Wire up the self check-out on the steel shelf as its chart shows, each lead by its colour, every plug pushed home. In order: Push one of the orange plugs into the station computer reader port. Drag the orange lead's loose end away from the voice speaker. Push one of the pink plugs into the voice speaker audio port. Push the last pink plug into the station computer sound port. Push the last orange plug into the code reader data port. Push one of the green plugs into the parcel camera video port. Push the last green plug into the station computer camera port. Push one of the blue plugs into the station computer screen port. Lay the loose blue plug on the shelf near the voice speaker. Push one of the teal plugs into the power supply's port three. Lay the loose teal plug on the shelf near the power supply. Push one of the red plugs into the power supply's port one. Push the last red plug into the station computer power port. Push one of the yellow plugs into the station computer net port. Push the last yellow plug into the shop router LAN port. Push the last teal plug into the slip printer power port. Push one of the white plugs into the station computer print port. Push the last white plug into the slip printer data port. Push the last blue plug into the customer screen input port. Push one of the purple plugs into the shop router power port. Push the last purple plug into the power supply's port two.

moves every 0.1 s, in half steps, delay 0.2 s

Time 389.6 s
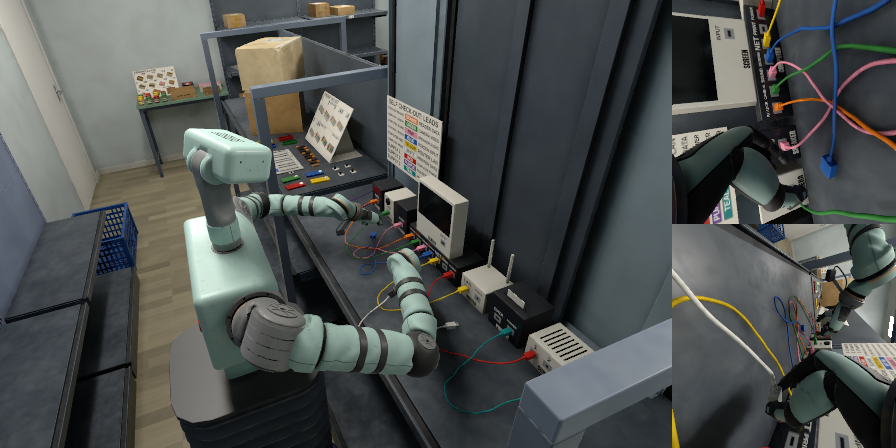C532 R546702494556580521464500593005t513526604i515549605m505537553e528667391 L519700566513570570402500518020t513484604i513438605m506463562e419668557

R546480530507500485500
R543492524505500485500
R532500516505502490500
R521500509503502492500
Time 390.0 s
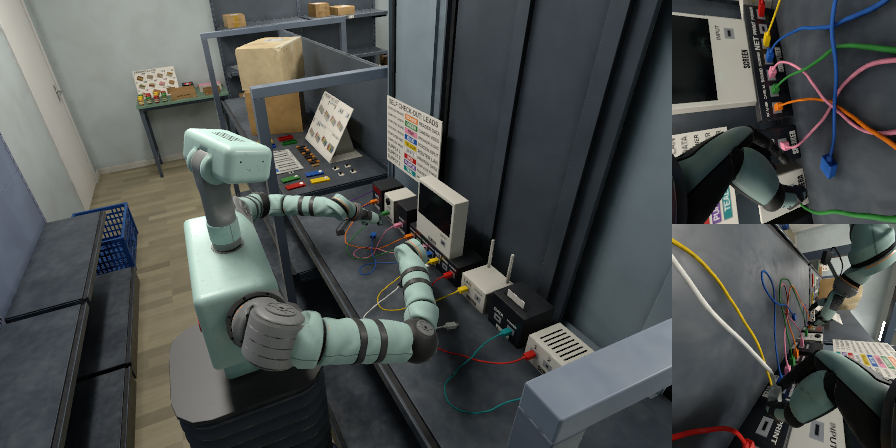C532 R556699501564573524464500593005t513526604i515549605m506537552e528664397 L519700566513571570402500518020t513484604i513438605m506463562e419668557

hold
hold
R499498496
hold
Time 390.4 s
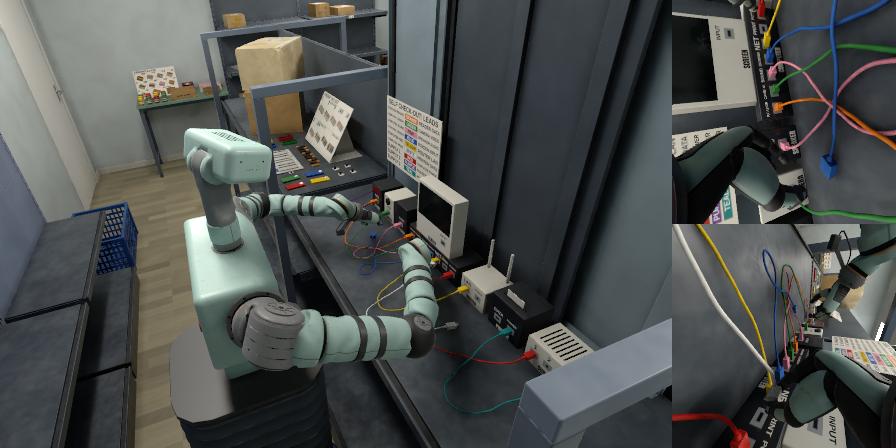C532 R558699502566571525465500594005t514526604i515549605m506537552e527664398 L519700566513571570402500518020t513484604i513438605m506463562e419668557

R499500498t504516494
R505510502501500502500
R510522505503502503500
R518528508503504503500
R523526509503504501500
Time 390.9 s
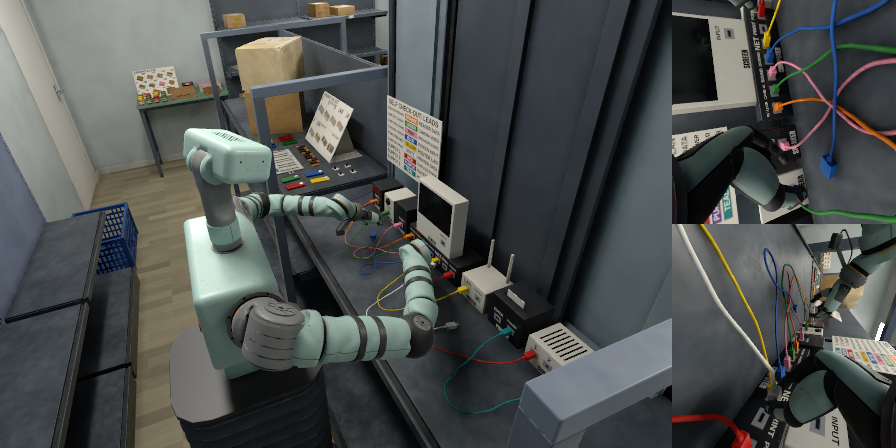C532 R560702503565572525466499594004t516526604i515549605m506537552e526665400 L519700566513571570402500518020t513484604i513438605m506463562e419668557

R519514506
R514504503t500515495
R508498499
hold
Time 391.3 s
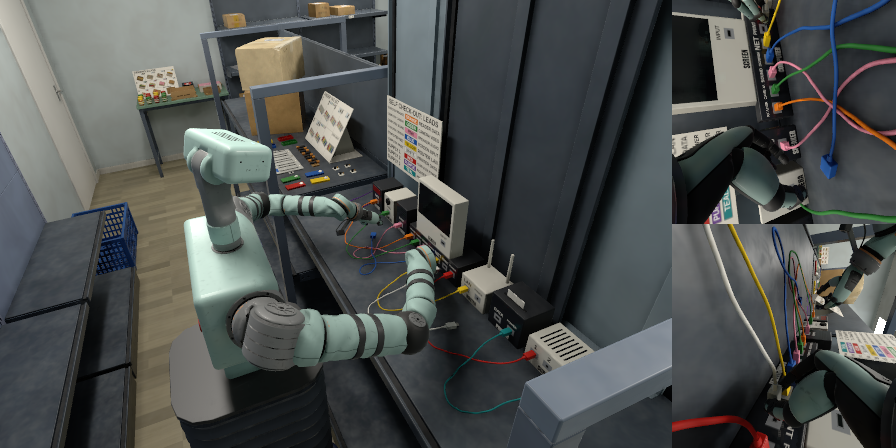C532 R564707505565572524467498594004t516526604i515549605m506537552e525665404 L519700566513571570402500518020t513484604i513438605m506463562e419668557

hold
hold
hold
hold
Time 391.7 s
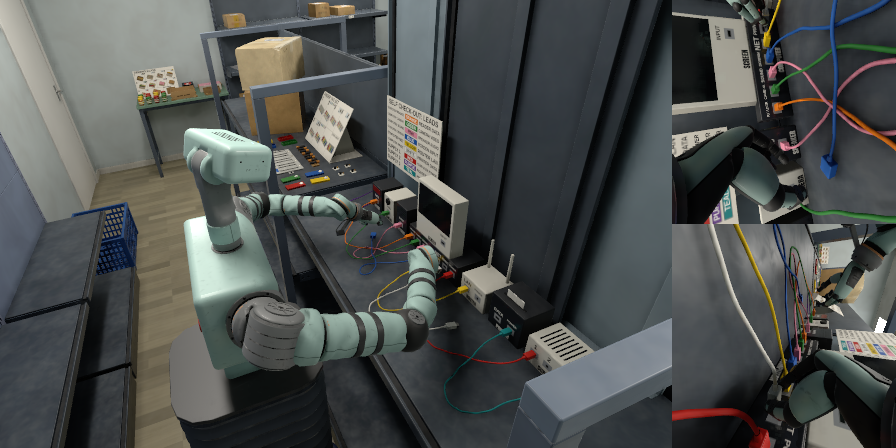C532 R565707505565572525467498594004t515526604i515549605m506537552e525665404 L519700566513571570402500518020t513484604i513438605m506463562e419668557

R496498500
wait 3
R500494496
R502490495
R507490497
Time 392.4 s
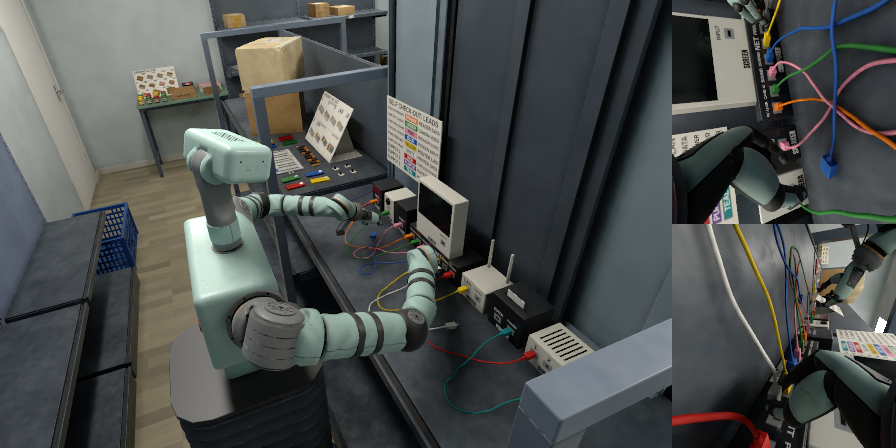C532 R565707505565572525467498594004t515526604i515549605m506537552e525665404 L519700566513571570402500518020t513484604i513438605m506463562e419668557

R511494502
R511496502
R510496503
hold
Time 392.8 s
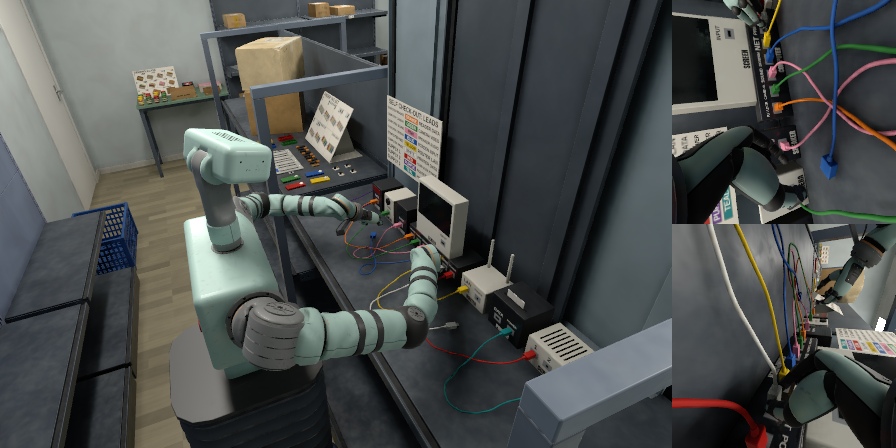C532 R567706506565572525467498594004t516526604i515549605m506537552e525664405 L519700566513571570402500518020t513484604i513438605m506463562e419668557

hold
hold
R510498498t500518494i502482492
R516500498t500524490i503476488
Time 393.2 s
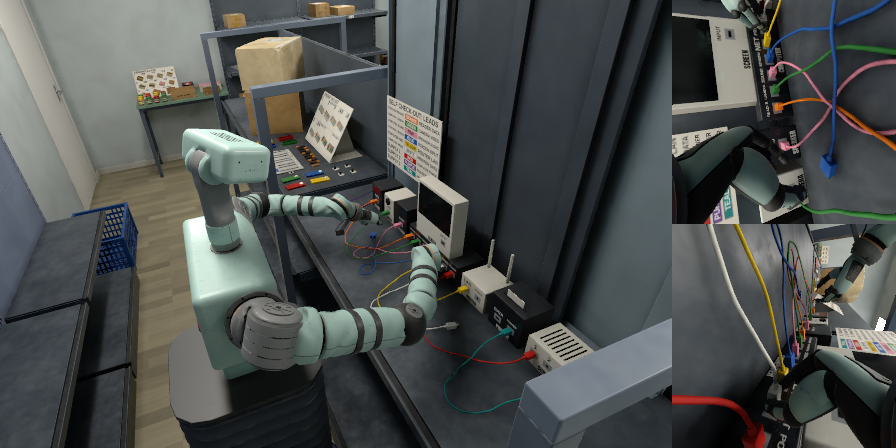C532 R567706506565572525467498594004t516526604i515549605m506537552e525663406 L518700566513570570402500518020t513484604i513438605m506463562e420668557

R520500497502498499500t500525490
R523500498i505476488
R523500498
R519502499500500500500
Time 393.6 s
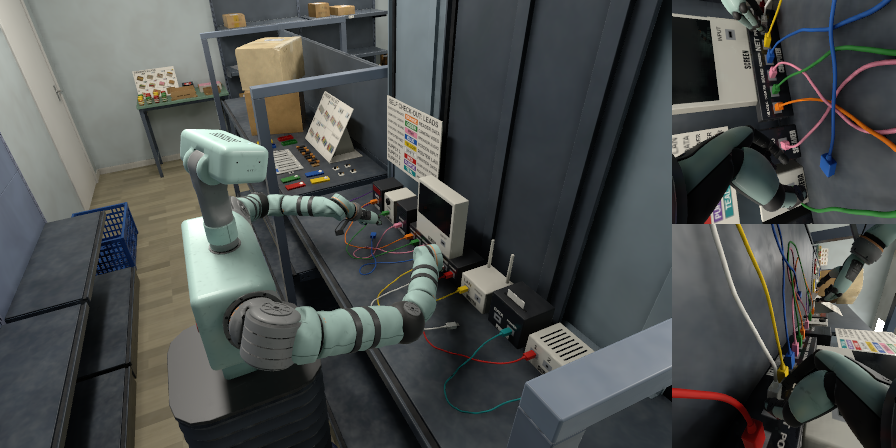C532 R568705507565572526466497594003t517527604i513549605m506537552e524663408 L518699566513570570402501518020t513484604i513438605m506463562e420668557

Ri505475488
hold
Rt498519493i503481492
R511502496t499507498i501493498
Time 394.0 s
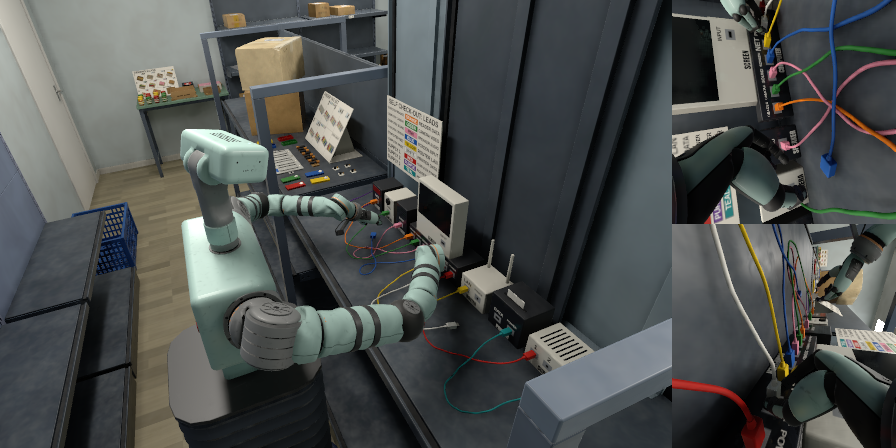C532 R569706507564572526465497594003t518527604i513549605m506537552e524662408 L518700566513570570402501518020t513484604i513438605m506463562e420668557

R509502495t500499500i499500500
R506502493i498500499
R502500495t500497500i499500499
Rt500497500i500500499
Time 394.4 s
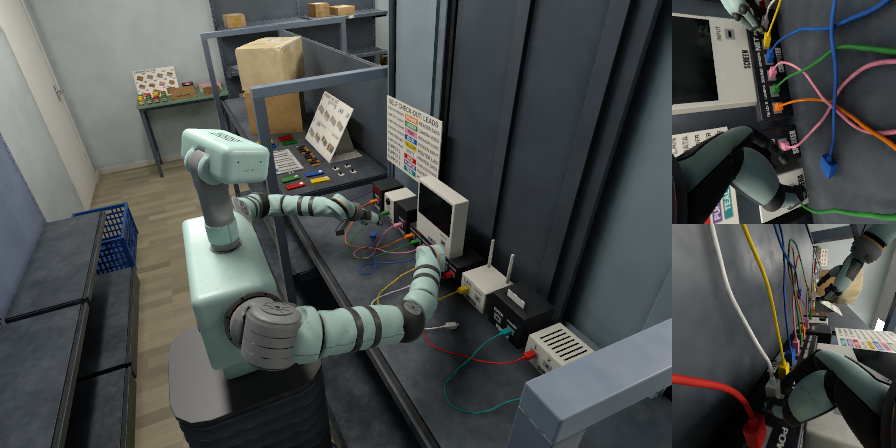C532 R570706507564572526466497594006t518527604i513552606m506537552e525663407 L519700566513571570402500518020t513484604i513438605m506463562e420668557

Rt499494500i499505500m500500502
Rt497496501i499506500
Rt496497501i499506500m500499507
R494494496t496497501i500503500m500499507
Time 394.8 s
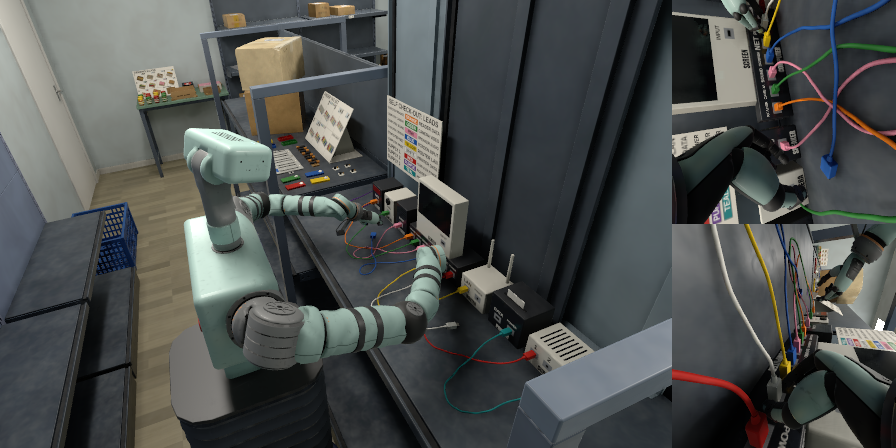C532 R570706506565572526466497594011t517523604i513556605m506537554e525663407 L519700566513571570402500518020t513484604i513438605m506463562e420668557

R490490495t496498500i500502500m500499506
R482484492t498499500i500499500m500500504
R473476487
R466468483497498499500
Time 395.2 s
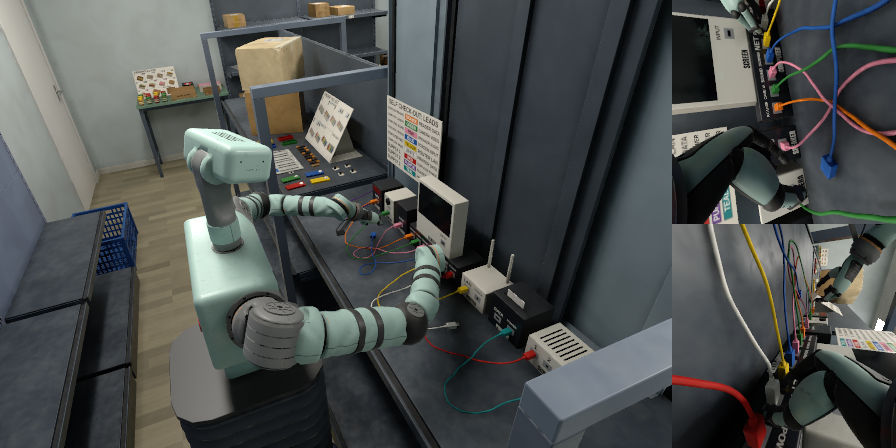C532 R568705506565572526466497594015t513520605i513559605m506536561e525663405 L519700566513571570402500518020t513484604i513438605m506463562e420668557

R461460483496498500500e514486475
R465462486497498499500t500501500e513484482
R473472491497498499500
R485484495
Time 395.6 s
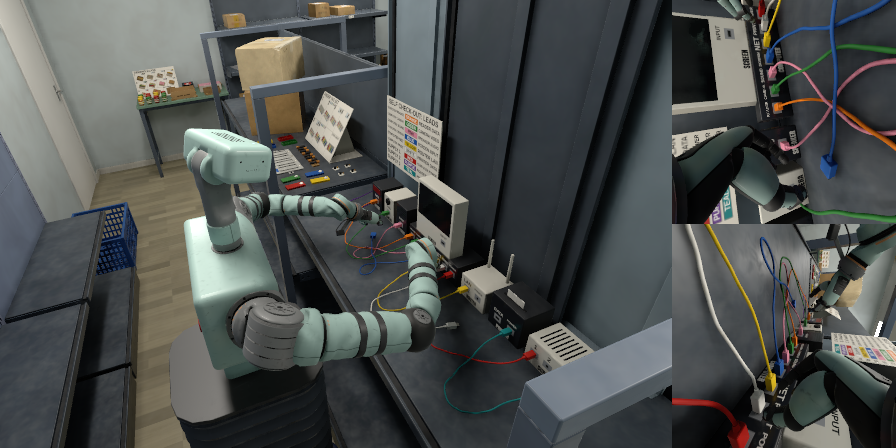C532 R560697503565571525465500594014t513520605i513558605m506536562e528661399 L519700566513571570402500518020t513484604i513438605m506463562e419668557

hold
hold
R499496496
R500498496
R506504500500502500500
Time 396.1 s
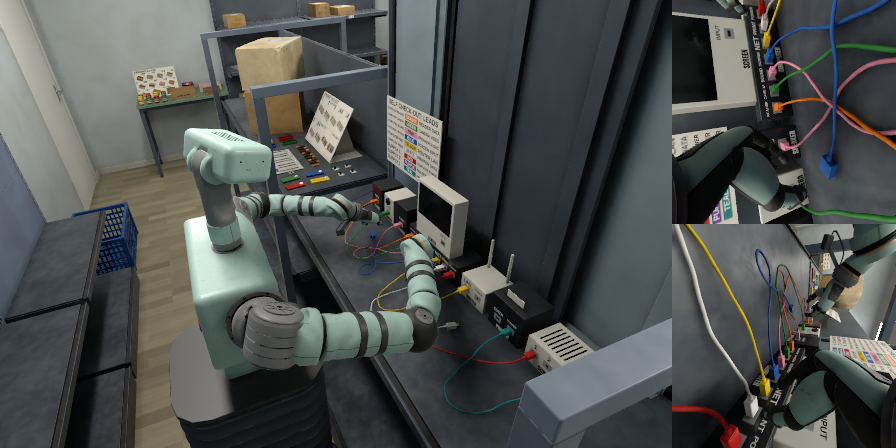C532 R559696503565572525464500593014t513521605i513558605m506536562e529660399 L519700566513571570402500518020t513484604i513438605m506463562e419668557

R513514506500504500500
R519522510500506500500
R523528510502506499500
R518526508
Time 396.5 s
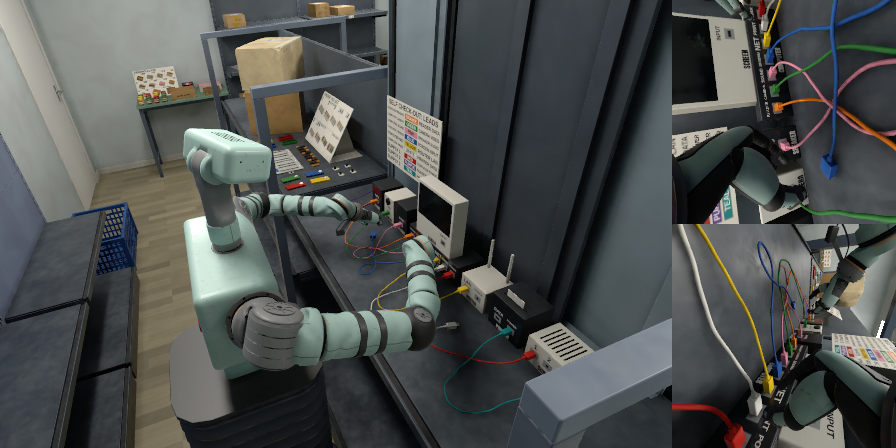C532 R562699504566572523467500594014t513521605i513558605m506536562e527661402 L519700566513571570402500518020t513484604i513438605m506463562e419668557

R510522505
R507516502
R504510499
R499504498
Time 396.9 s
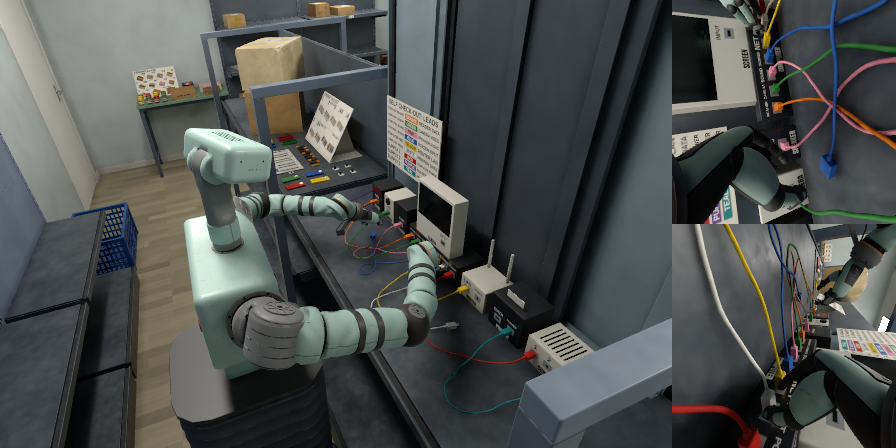C532 R566706506566572523468500595014t513521605i513558605m506536562e525663405 L519700566513571570402500518020t513484604i513438605m506463562e419668557

hold
hold
Rt500504500i500497500
Rt500506500i500495500
hold
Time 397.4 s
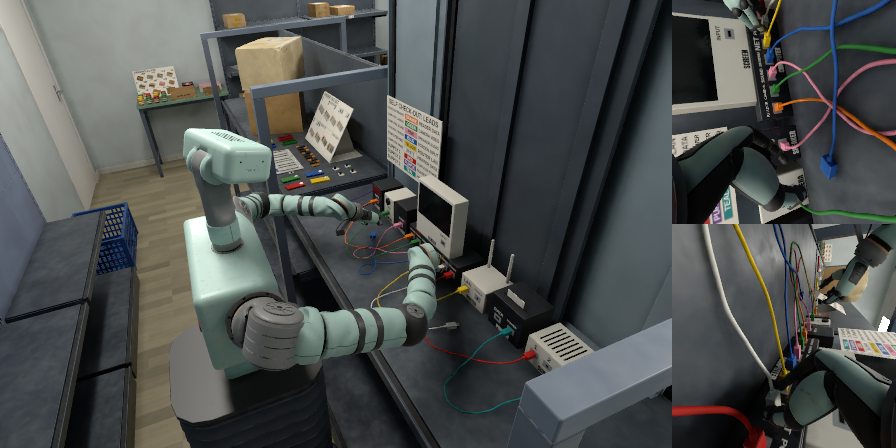C532 R566706506566572523468499595013t513521605i513558605m506536562e525663406 L519700566513571570402500518020t513484604i513438605m506463562e419668557

Rt500506500i500495500
Rt500500499i501495500
Ri501495500
Rt500508498i501494498
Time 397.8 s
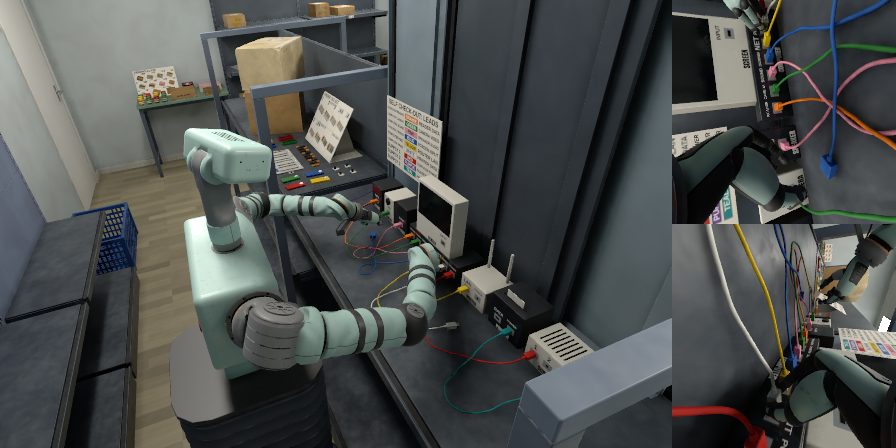C532 R566706506566572523468500595006t513526605i513553606m506536562e525663406 L519700566513571570402500518020t513484604i513438605m506463562e419668557

Rt502521493i503484493m500500498
Rt504532487i505475487m500500497
Rt504533484i505472485
Rm500500497
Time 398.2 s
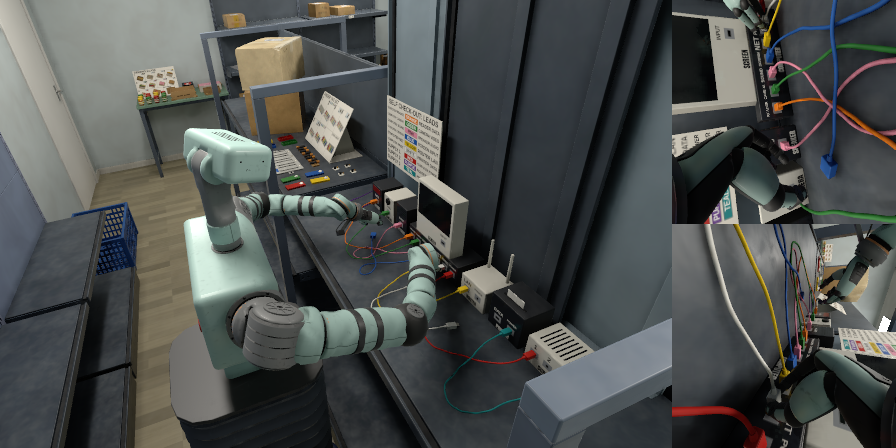C532 R566706506566572523468500595004t513527604i514550605m506536561e525663406 L519700566513571570402500518020t513484604i513438605m506463562e419668557

Rm500500497
Ri506472484
Rm500500497
hold
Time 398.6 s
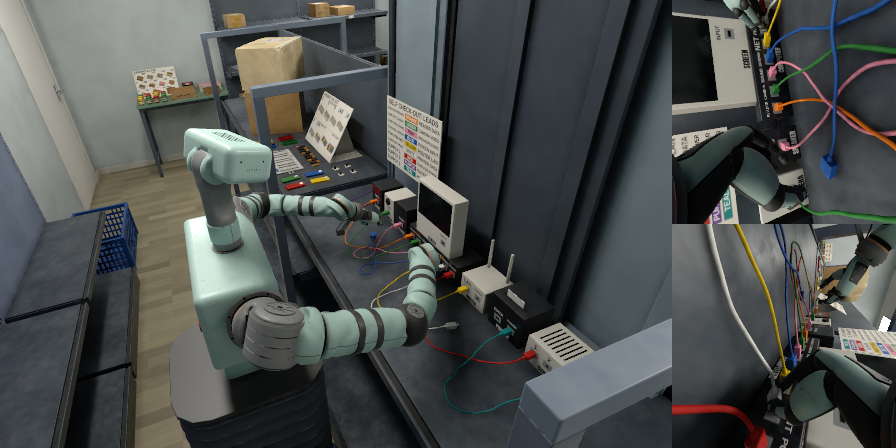C532 R566706506566572523468500595002t513528604i514550605m506536557e525663406 L519700566513571570402500518020t513484604i513438605m506463562e419668557

hold
R504496499500498500500m500500498
R511496500500494500500
R517496500500492500500
R524498502500494500500m500501499
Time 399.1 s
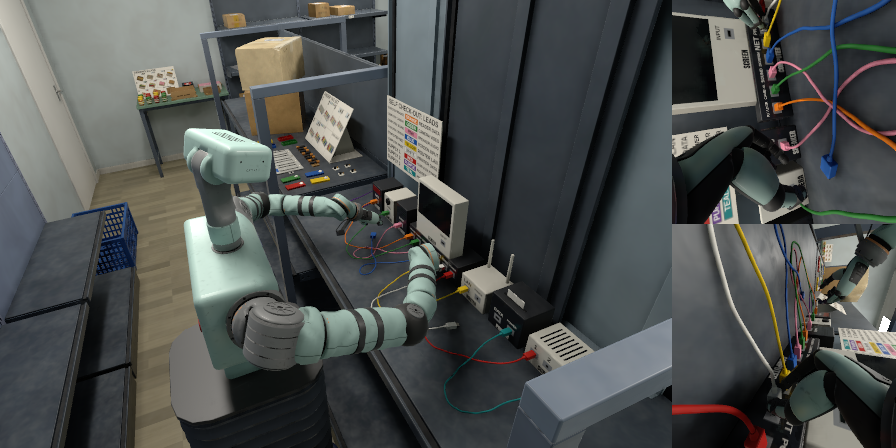C532 R566706506566572523467500594002t514528604i513550605m506537554e525662406 L519700566513570570402500518020t513484604i513438605m506463562e419668557

R526500501500496500500
R525502499
R523504500
R523504500
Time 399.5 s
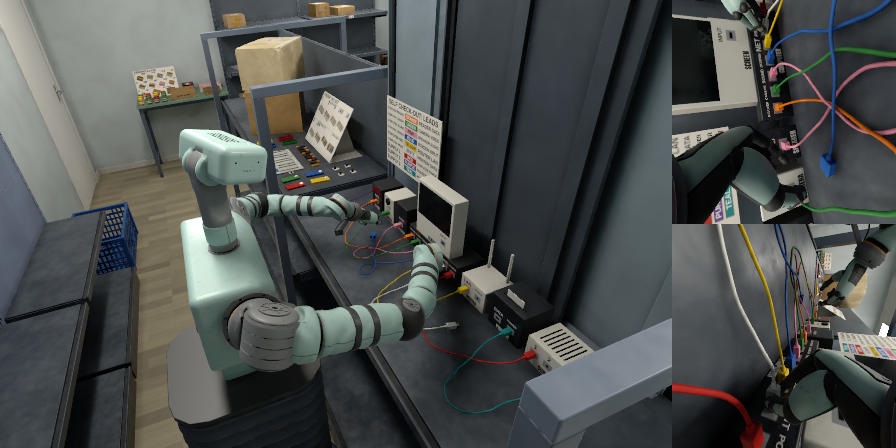C532 R567705506564572526462500593002t518530604i513551605m506537553e525661408 L517699566513570570402501518020t513484604i513438605m506463562e420668557

hold
R522504500
hold
R520504501
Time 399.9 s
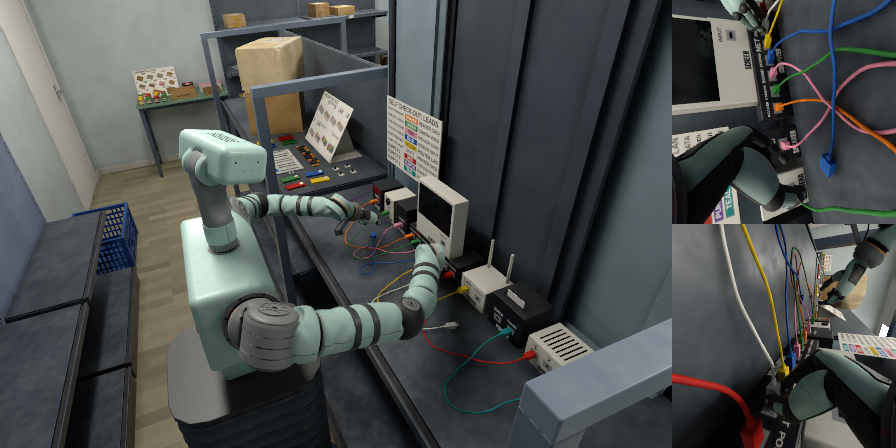C532 R568705506564572526462500593001t519530604i513551605m506537553e525661408 L518699566513570570402501518020t513484604i513438605m506463562e420668557

hold
hold
R515504499t498515494i503484494
R512504498t499500500i500499500
R512504498t500499500i500501500
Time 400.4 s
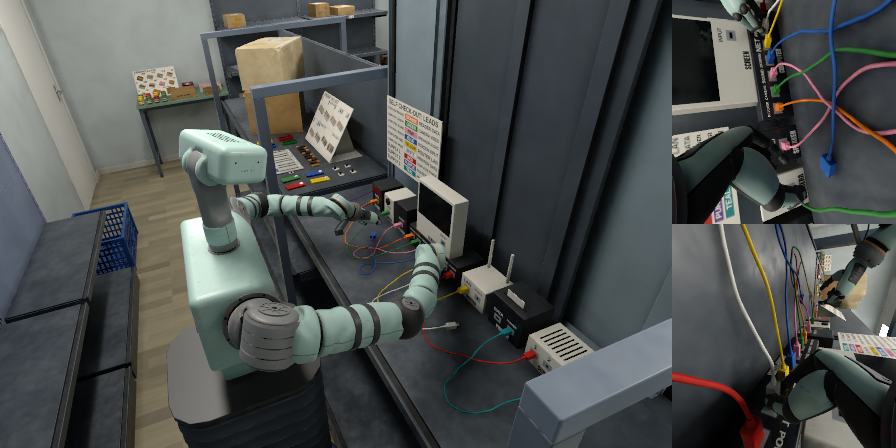C532 R568705506564572526462500593002t520530604i513551605m506537553e525661408 L518699566513570570402501518020t513484604i513438605m506463562e420668557

R510502498t500498500i500501500
Rt500498500i500501500
Rt500497500i500502500
Rt497493500i499506500m500499503
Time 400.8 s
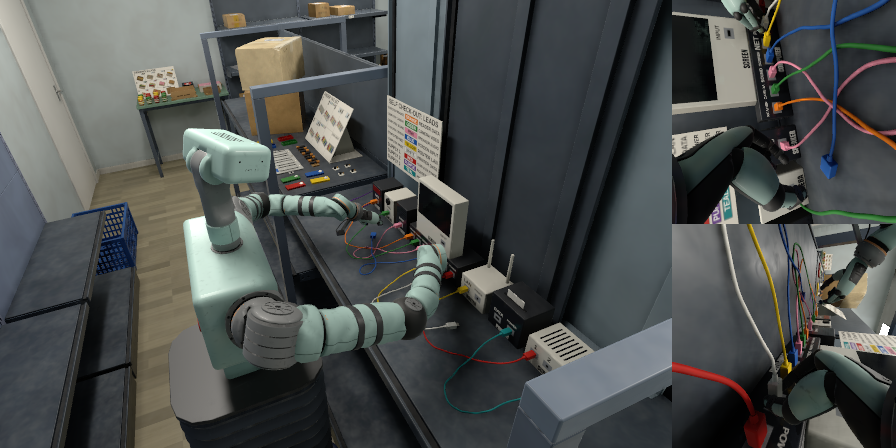C532 R570707507564572526463500593005t520528604i513553605m506537553e525661408 L519700566513571570402500518020t513484604i513438605m506463562e420668557

R496496495t495494501i499506500m500500505
R493494494t494495501i499504500
R491490493i500501500m499500505
R484482491i500499500m499500505
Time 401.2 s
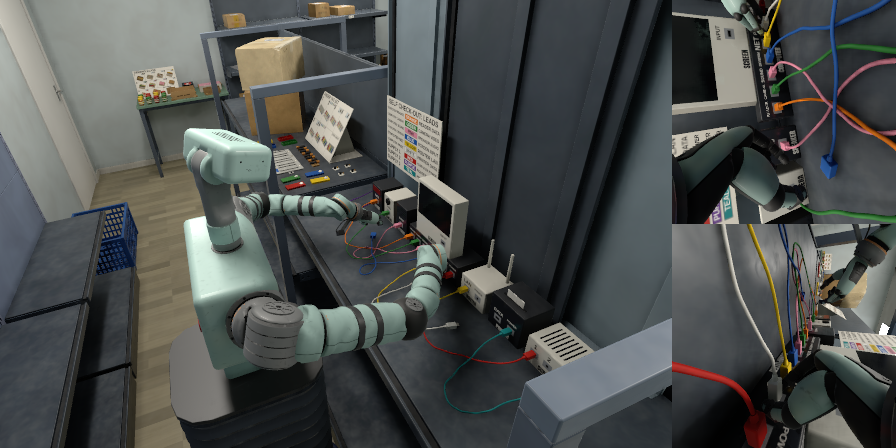C532 R569706506565572526463500593013t517522604i513559605m506537556e525661407 L519700566513571570402500518020t513484604i513438605m506463562e419668557

R474476488m500500502
R465464486500502500500t499500500m500500502
R462456485i500499500
R467460487500502500500
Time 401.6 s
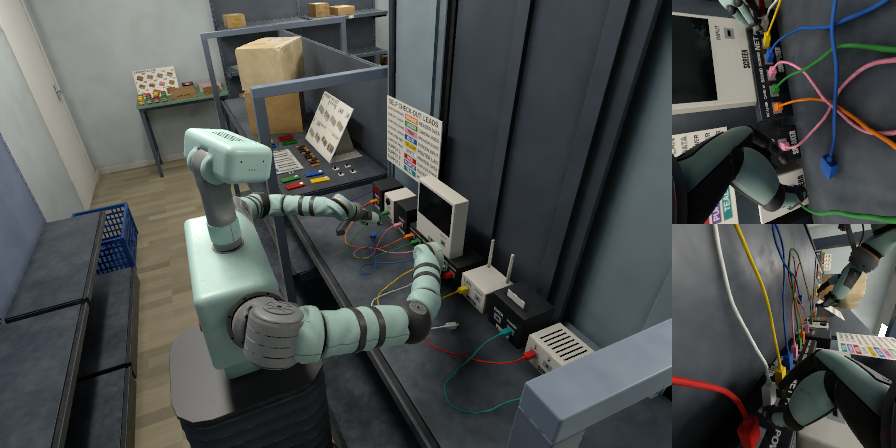C532 R565703505565572526463500593015t514520605i513559605m505537561e527660403 L519700566513571570402500518020t513484604i513438605m506463562e419668557

R475470490m500500501
R487484494
hold
R499496496
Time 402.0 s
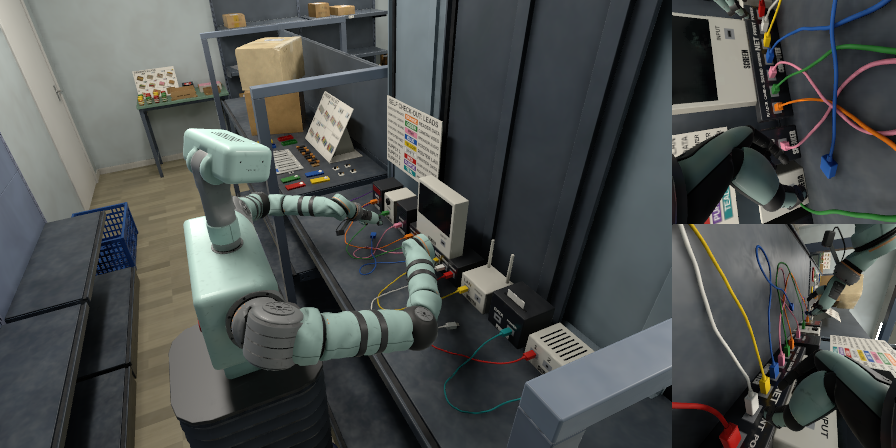C532 R559695503565572525464500593015t513520605i513559605m505537562e529659399 L519700566513571570402500518020t513484604i513438605m506463562e419668557

hold
R499498498502502499500
R505506502502506499500
R511516506500510500500
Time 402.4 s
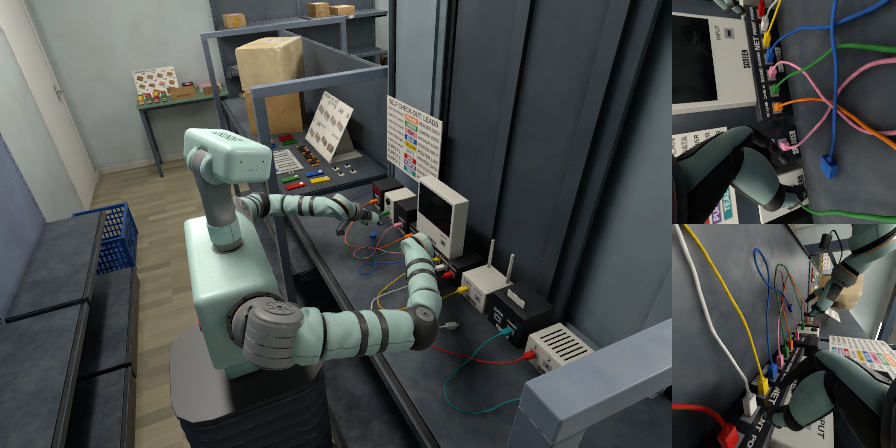C532 R559695503565572525465500594015t513520605i513559605m505537562e529660399 L519700566513571570402500518020t513484604i513438605m506463562e419668557

R516526509499514498500
R521532511499516498500
R518528508
R512524504502504499500
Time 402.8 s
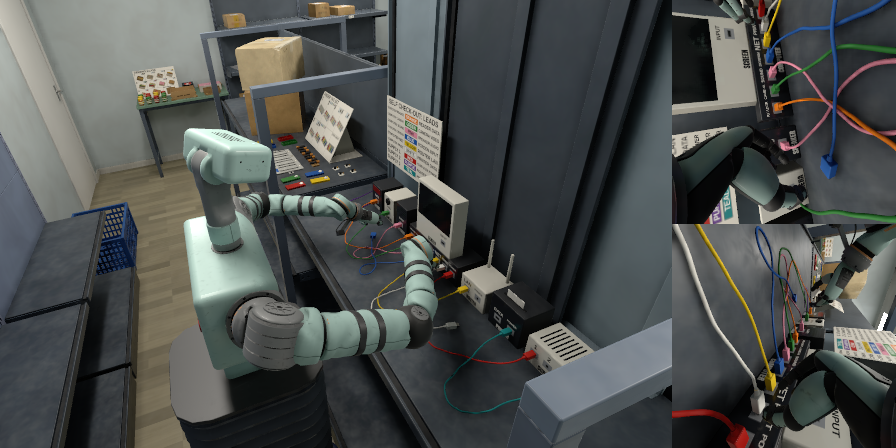C532 R564702506568571517475500597015t513520605i513559605m505537562e526663405 L519700566513571570402500518020t513484604i513438605m506463562e419668557

R506518500
R503512497
R501504497
hold
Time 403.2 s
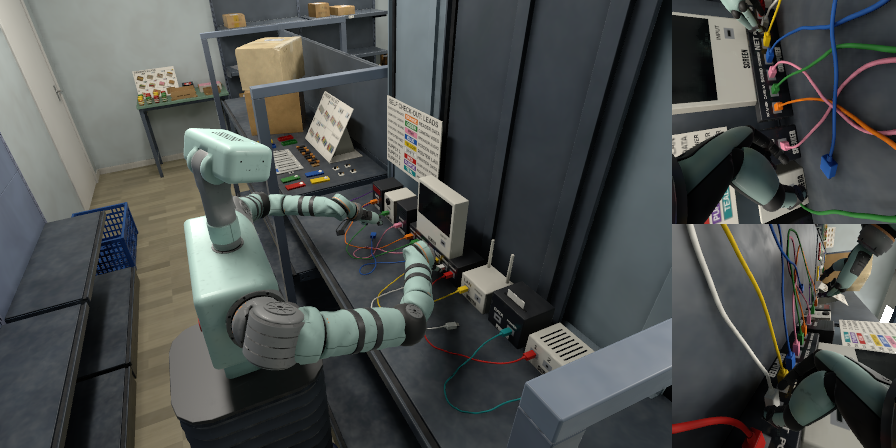C532 R566706506568571517476500597014t513520605i513558605m505537562e524664407 L519700566513571570402500518020t513484604i513438605m506463562e419668557

hold
Rt499504500i500497500
Rt500506500i501495500
hold
Rt500506500i500495500
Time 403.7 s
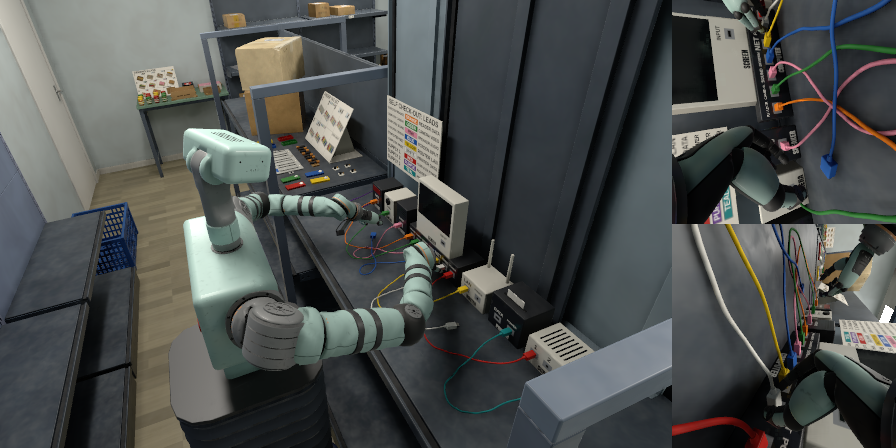C532 R566706506568571517476499597012t513522605i512557605m505537562e524664407 L519700566513571570402500518020t513484604i513438605m506463562e420668557

Rt500505500i500495500
Rt500500499i500495500
Rt500507498i501494498
Rt502519493i503483493m500500498
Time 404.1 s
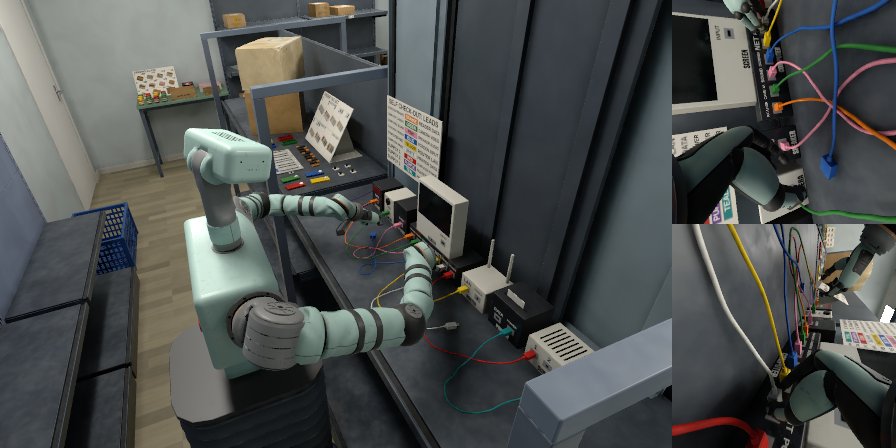C532 R566706506568571517476500597005t513526605i513552606m505537562e524664407 L519700566513571570402500518020t513484604i513438605m506463562e419668557

Rt503530487i505474487m500500497
Rt504532484i506472484
Rt504532484i506472484m500500497
Rm500500497
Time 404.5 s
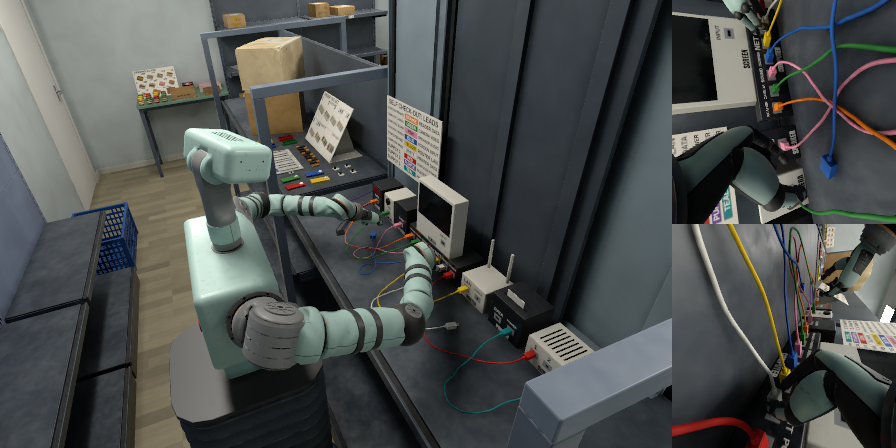C532 R566706506568571517476500597003t513528604i513550605m505537560e524664407 L519700566513571570402500518020t513484604i513438605m506463562e419668557

Rt504531485
Rm500500497
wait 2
R498498494500494500500m500500498
R499498492500488500500
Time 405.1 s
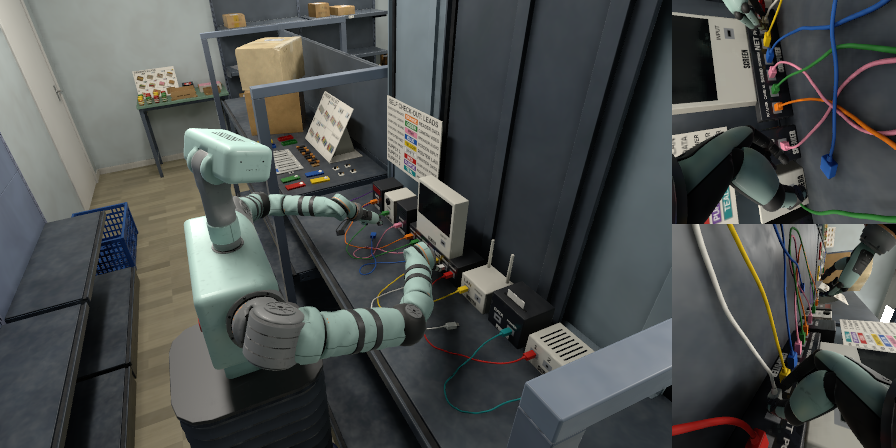C532 R566706506568571517476500597003t513528604i513550605m505537555e524664407 L519700566513571570402500518020t513484604i513438605m506463562e419668557

R502498489500484500500
R504498488500484500500m500501498
R509498495500488500500
R513498499500494500500
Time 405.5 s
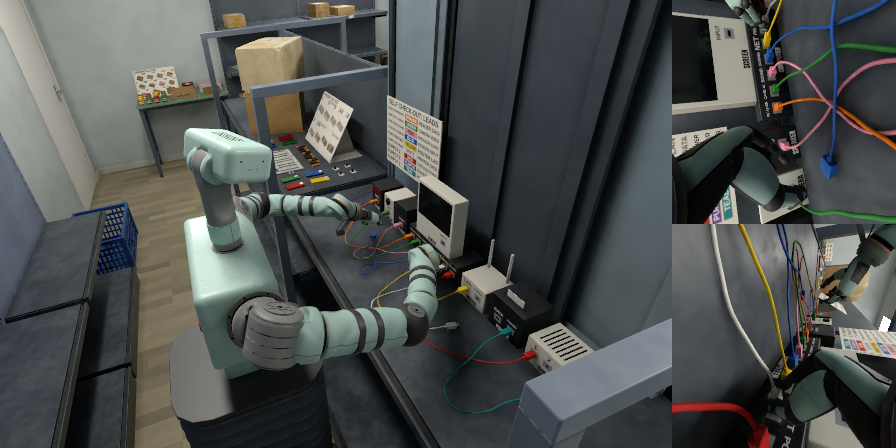C532 R566707505566571524465500594003t513528604i513550605m506537554e526662405 L519700566513571570402500518020t513484604i513438605m506463562e419668557

R518498502
R522500502
R522500500
R521502498
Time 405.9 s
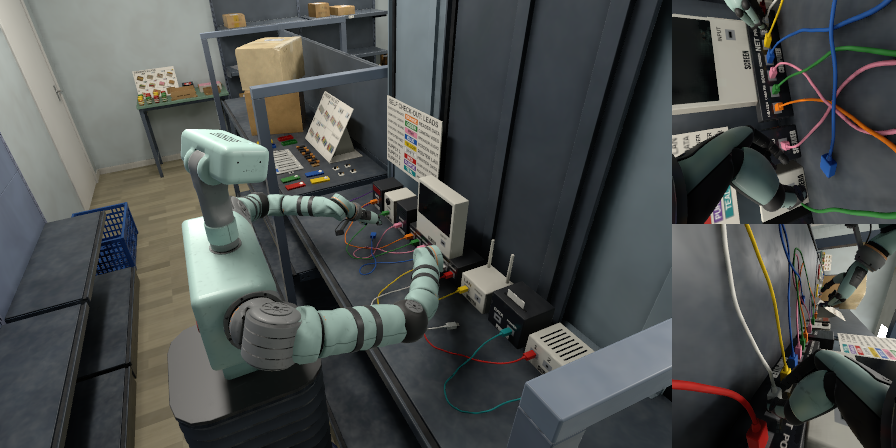C532 R568706506565571527462500593003t515528604i514550605m506538553e525661407 L518699566513570570402501518020t513484604i513438605m506463562e420668557

R523502498
hold
R521504498
R519504499
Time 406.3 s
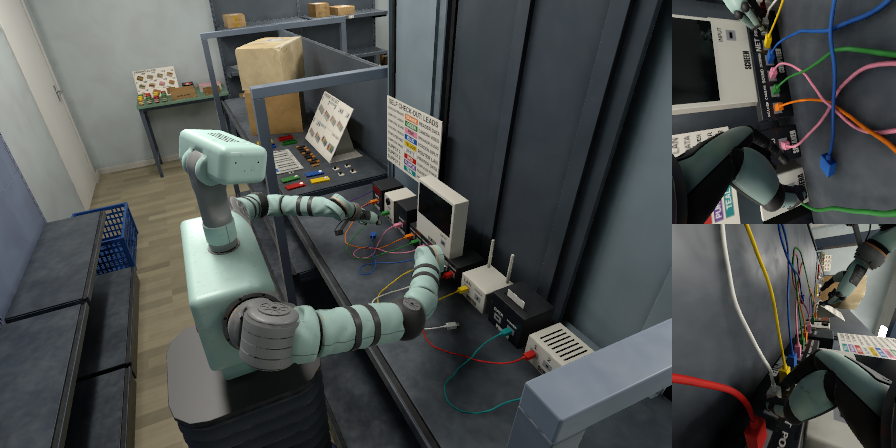C532 R568706506565571527462500593003t517528604i514550605m506538553e525660407 L518699566513570570402501518020t513484604i513438605m506463562e420668557

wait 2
R515504499t500516494i503485494
R512504498t499500500i500499500
R510504498t500499500i499501500
Rt499498500i499501500
